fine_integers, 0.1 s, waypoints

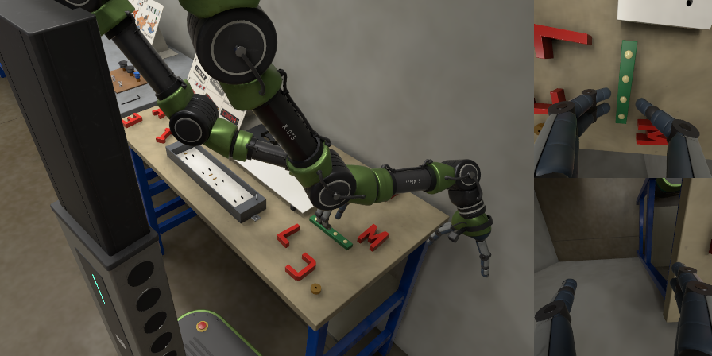R 532 -554 102, 0 0 -100, 7 100 0, 126, tips 0 -75 146, 12 74 147, -12 74 147. L 437 -222 64, -2 0 -100, 99 -10 -2, 34, tips 0 26 145, 12 -25 147, -12 -25 147. Base. Camera -329 -704 961, 55 54 -64, 70 -71 0
53168,-55427,10173,-1035,-31380,-22,12610,0,-7489,14557,1152,7368,14672,-1151,7368,14672,43704,-22236,6448,-23168,-20985,171,3358,0,2602,14520,1151,-2466,14654,-1152,-2466,14654,0,0,0

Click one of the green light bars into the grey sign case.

53252,-55497,10115,-1205,-31414,-38,12610,0,-7483,14560,1152,7360,14675,-1151,7360,14675,43862,-22117,4049,-23166,-20984,167,3380,0,2566,14518,1152,-2556,14665,-1152,-2557,14665,1,1,0
